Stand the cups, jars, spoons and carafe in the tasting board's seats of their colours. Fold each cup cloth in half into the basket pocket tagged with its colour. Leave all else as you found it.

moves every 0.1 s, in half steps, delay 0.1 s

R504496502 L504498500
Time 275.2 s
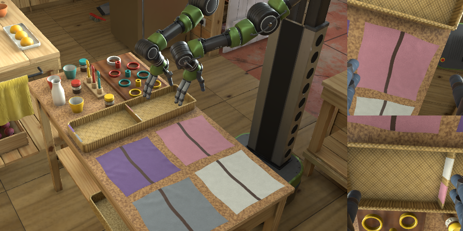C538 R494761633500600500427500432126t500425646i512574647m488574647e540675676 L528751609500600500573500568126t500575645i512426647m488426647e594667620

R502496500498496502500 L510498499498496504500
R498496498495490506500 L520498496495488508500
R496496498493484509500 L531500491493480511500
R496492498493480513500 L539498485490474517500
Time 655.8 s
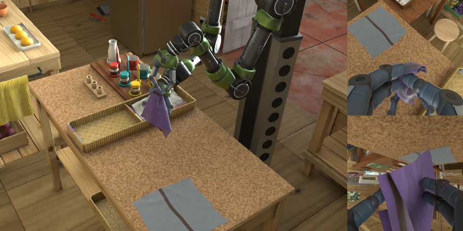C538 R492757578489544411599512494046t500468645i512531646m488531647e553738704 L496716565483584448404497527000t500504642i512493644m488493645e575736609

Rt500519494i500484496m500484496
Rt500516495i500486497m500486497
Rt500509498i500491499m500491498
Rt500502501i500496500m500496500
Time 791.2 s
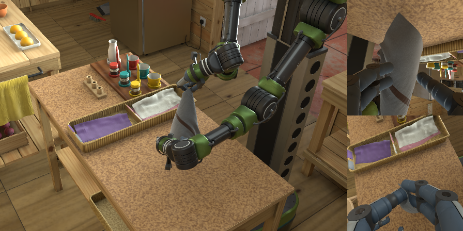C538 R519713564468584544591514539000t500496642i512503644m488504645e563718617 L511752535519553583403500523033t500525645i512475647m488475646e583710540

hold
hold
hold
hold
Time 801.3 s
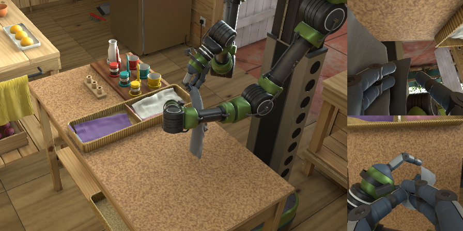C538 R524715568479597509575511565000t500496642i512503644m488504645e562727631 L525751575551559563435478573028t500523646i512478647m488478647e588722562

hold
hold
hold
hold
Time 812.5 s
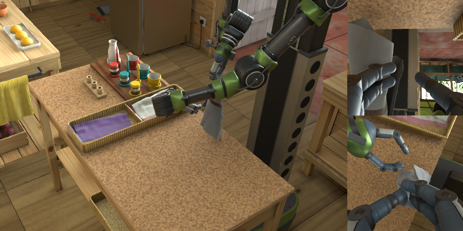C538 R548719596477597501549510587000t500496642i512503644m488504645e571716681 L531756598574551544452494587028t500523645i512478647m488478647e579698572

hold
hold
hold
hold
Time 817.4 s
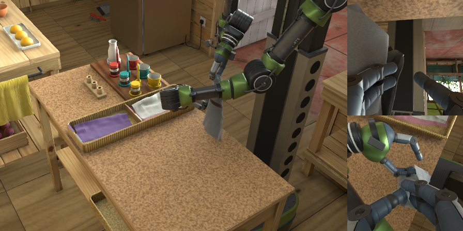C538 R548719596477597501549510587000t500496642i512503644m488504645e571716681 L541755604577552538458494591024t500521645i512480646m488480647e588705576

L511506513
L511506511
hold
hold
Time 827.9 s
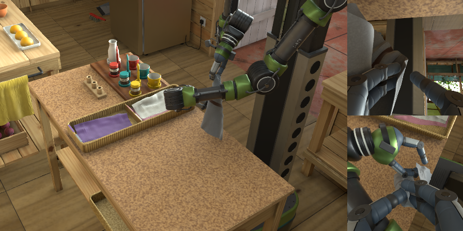C538 R548719596477597501549510587000t500496642i512503644m488504645e571716681 L544757607577551538458494591014t500516646i512485647m488485647e592707578

L498498498t500505500i500496500m500496500
L494498495
L491498493i500498500m500498500
L483496490
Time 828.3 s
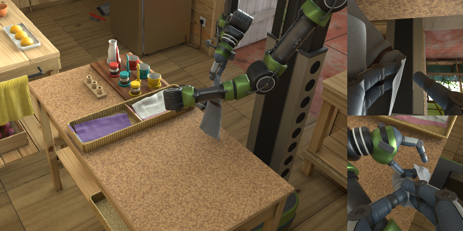C538 R548719596477597501549510587000t500496642i512503644m488504645e571716681 L544757607577551538458494591023t500521645i512481647m488481647e592707577

L477494488500498500500t500501500
L471494485i500499500
L465494483
L464494481500496500500
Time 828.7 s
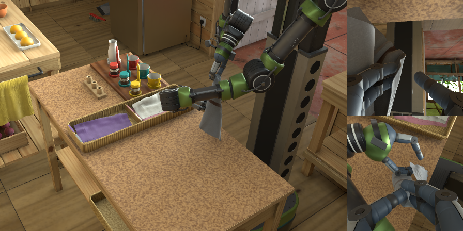C538 R548719596477597501549510587000t500496642i512503644m488504645e571716681 L540756605577551539458494590025t500522646i512480647m488480647e588704576

L462494480m500499500
L464492479500496502500
L466492477500496502500
L470492475500494502500
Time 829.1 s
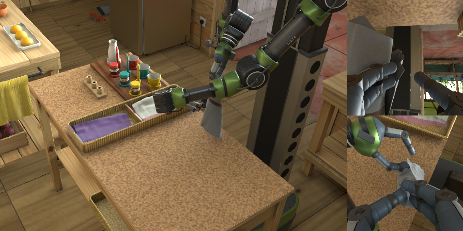C538 R548719596477597501549510587000t500496642i512503644m488504645e571716681 L533755601576551541456494590025t500522646i512479647m488479647e581700574

L472492471500490502500
L477490468498486502500
L477490462498482502500
L482490456498478502500
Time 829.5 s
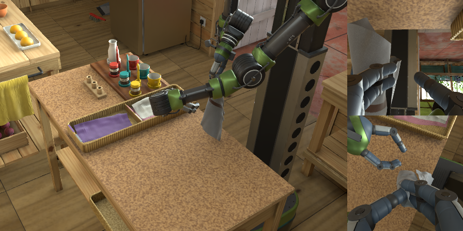C538 R548719596477597501549510587000t500496642i512503644m488504645e571716681 L528754597573552545451494587026t500522646i512479647m488479647e576697572

L484490454500476502500
L488492451500472500500
L490494451500472500500
L494496453502472498500
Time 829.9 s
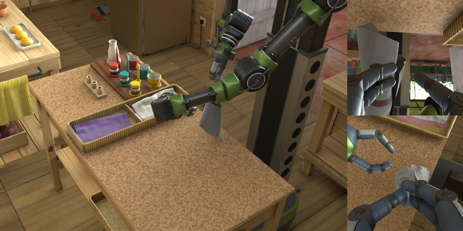C538 R548719596477597501549510587000t500496642i512503644m488504645e571716681 L525753590566552554439494579026t500522646i512479647m488479647e578697567

L500496454502474498500
L506498452502476498500
R502500500 L515500449500476498500
R496500496500504500500 L523500444500476500500
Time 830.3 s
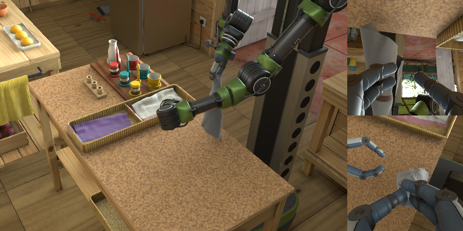C538 R548719596477597501549510587000t500496642i512503644m488504645e571716681 L525753582558551564429494570026t500522646i512479647m488479647e582699563

R493500491500508500500 L530500438500476500500
R487500489500512500500 L536500433500476500500
R483500486500514500500 L538500431500476500500
R479500484500514500500 L540498429500476500500
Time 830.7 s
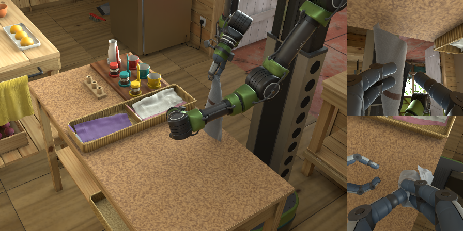C538 R546719594477597502553510584000t500496642i512503644m488504645e571716679 L528753572549551571420494559026t500522646i512479647m488479647e589703560

R477500484500516500500 L542500432500478500500
R476500482500518502500 L540498435500480500500
R474500482500520502500 L540500439500482500500
R472500479500520502500 L535500443500484500500
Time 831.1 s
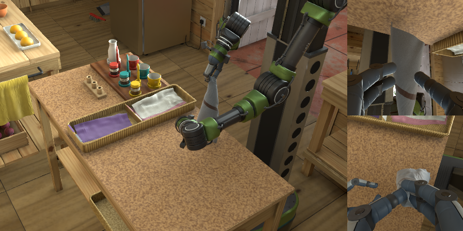C538 R543719592477597505560510579000t500496642i512503644m488504645e571717674 L534753561539551576413494549026t500522646i512479647m488479647e597706557

R468500477500522500500 L535500445500486500500
R466500477500524500500 L535500447500486500500
R464500475498526500500 L537498447498486500500
R460500474498526502500 L537500449498488500500
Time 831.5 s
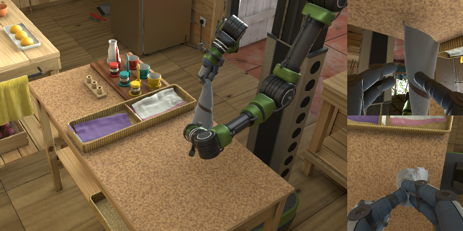C538 R537720588478597508569510571000t500496642i512503644m488504645e570717667 L539753552533551580409494541026t500522646i512479647m488479647e601707555

R458498472498528502500 L537500451500488500500
R454500472500530502500 L534500457500490500500
R453500470500530500500 L527500462500492500500
R449502469500532500500 L521498472500494500500
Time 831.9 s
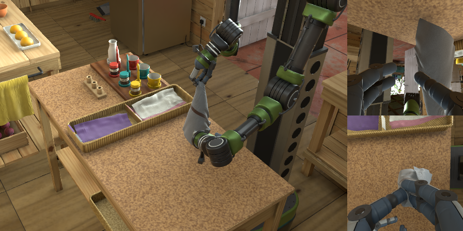C538 R530720583479597510580511560000t500496642i512503644m488504645e569716660 L545753544527551581407494535026t500522646i512479647m488479647e605708553

R449500467500534500500 L514498481
R447500465500536502500
R445500463500536502500
R441502461500538502500
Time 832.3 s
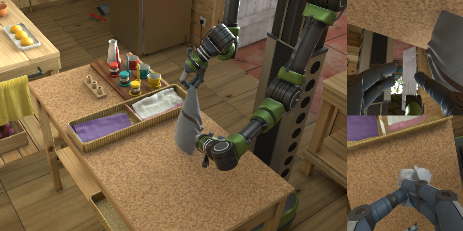C538 R522720578482597514589511544000t500496642i512503644m488504645e566714650 L547753541525551582406494533026t500522646i512479647m488479647e606707551

R445502463500534500500 L502498502
R462500475500524500500
hold
hold
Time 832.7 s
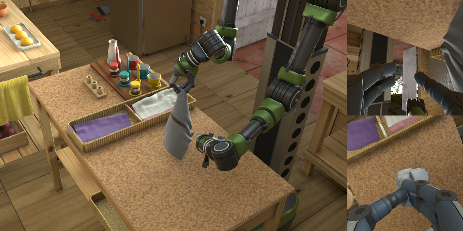C538 R514721572484597518596510528000t500496642i512503644m488504645e561711640 L547753540526551582406494533026t500522646i512479647m488479647e606707551

R500498502498502502500
hold
hold
hold
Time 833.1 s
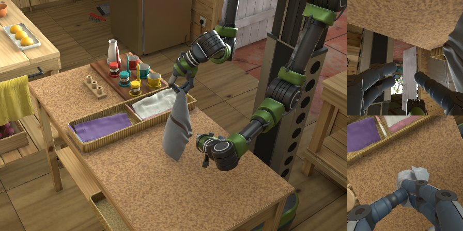C538 R513720572484597517596511526000t500496642i512503644m488504645e561710639 L547753541525551582406494533026t500522646i512479647m488479647e606707551

hold
hold
R500500504 L500498504
hold
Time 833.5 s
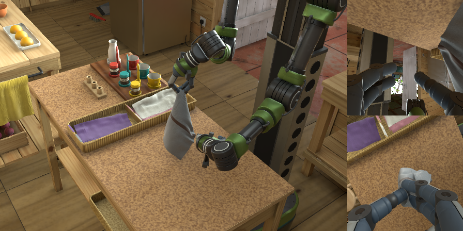C538 R513721572484597517596511526000t500496642i512503644m488504645e561710639 L547753540526551582406494533026t500522646i512479647m488479647e606707551

hold
R500498504500500498500
hold
hold
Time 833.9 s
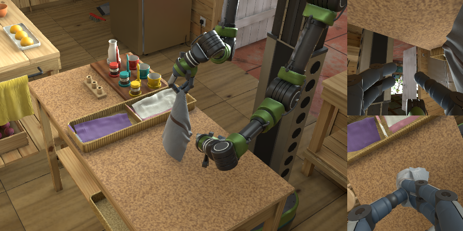C538 R513721572484597517596511526000t500496642i512503644m488504645e561710640 L547753541526551582406494533026t500522646i512479647m488479647e606707551

hold
R479500488500512500500
R458500472498526502500
R442500457496536502500
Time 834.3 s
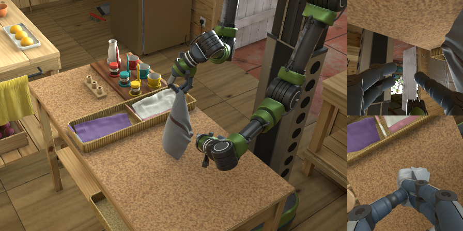C538 R512721571485597518597510524000t500496642i512503644m488504645e561710639 L547753541525551582406494533026t500522646i512479647m488479647e606707551

R438500452496540504500 L500500502
R436500452494540503500
R434498456494540503500
R433498462491542505500
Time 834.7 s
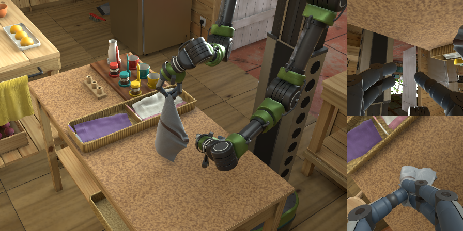C538 R502721563488597519599512502000t500496642i512504644m488503645e555705629 L546753541526551582406494533026t500522646i512479647m488479647e606707551

R435498466490542505500
R439500468488542505500
R440500471488540505500
R442500473488540505500
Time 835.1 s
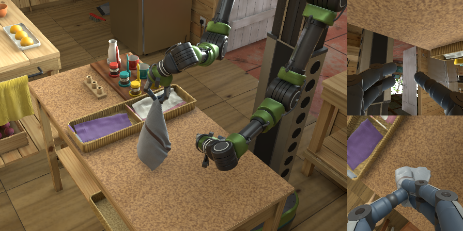C538 R491721557490598516597514479000t500496642i512504645m488503645e548698620 L547753541526551582406494533026t500522646i512479647m488479647e606708552

R444498475488540505500
R446498477486540505500
R450496477484540505500
R454496478482540504500
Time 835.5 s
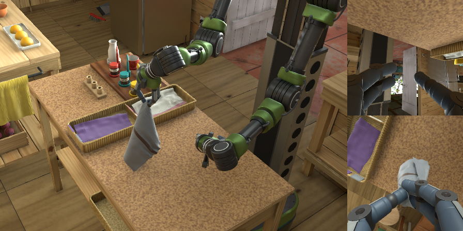C538 R482721553490599512589514457000t500496642i512504645m488503645e542691614 L546753541525551582406494533026t500522646i512479647m488479647e606708552

R458496478479540506500
R460496478477540506500
R464496479477540506500
R468496477476540504500
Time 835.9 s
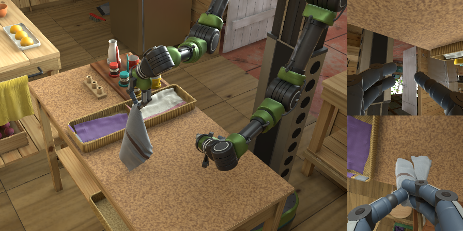C538 R475721549489599503577510437000t500496642i512504645m488503645e537685611 L546753541526551582406494533026t500522646i512479647m488479647e606708552

R472498477476540502500
R476496476476538502500
R478498476476538500500
R480496476476538498500
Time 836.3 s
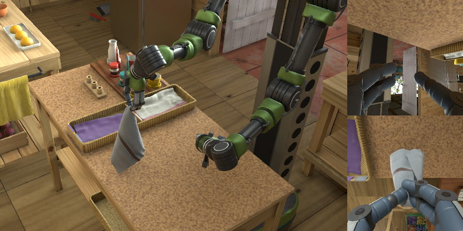C538 R470721544487599493561502421000t500496642i512504645m488503644e533681608 L546753541526551582406494533026t500522646i512479647m488479647e606708552

R480498478474538498500
R480498480474538496500
R482500480474536496500
R482498480474536494500
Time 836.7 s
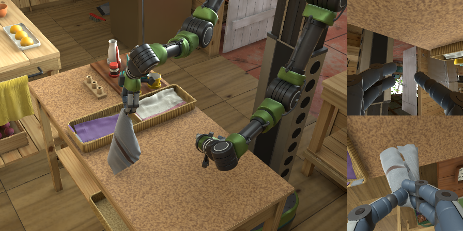C538 R467721540485597482543490410000t500496642i512504645m488503644e530676607 L546753541525551582406494533026t500522646i512479647m488479647e606708552

R482496480474536494500
R484498482475536492500
R485498485477536492500
R489498487477534490500
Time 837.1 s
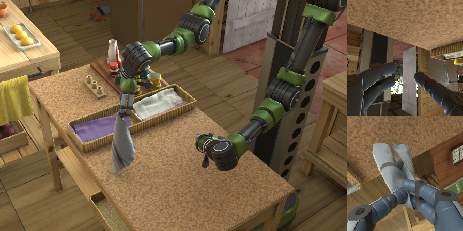C538 R464721536484595472524476406000t500496642i512504645m488503644e526673606 L546753541526551582406494533026t500522646i512479647m488479647e606708552

R489496489479534488500
R491498493479534486500
R493498493479534486500
R496498498479532486500
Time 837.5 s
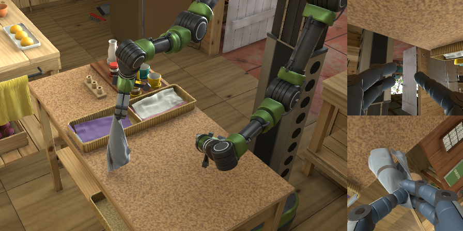C538 R462721533484592464504464407000t500496642i512504645m488503644e523671607 L546753541525551582406494533026t500522646i512479647m488479647e606708552

R496498500479532486500
R498498500479532484500
R498498500480532482500
R500498500480532482500
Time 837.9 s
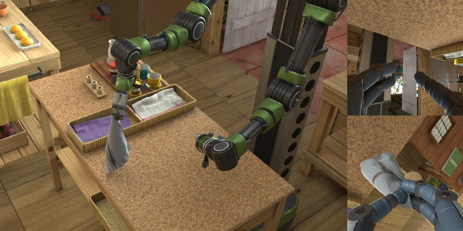C538 R461721532484589457485454412000t500496642i512504645m488503644e522672609 L546753541526551582406494533026t500522646i512479647m488479647e606708552

R500498502482532480500
R500498502484532480500
R498498502484532478500
R498498502484534478500
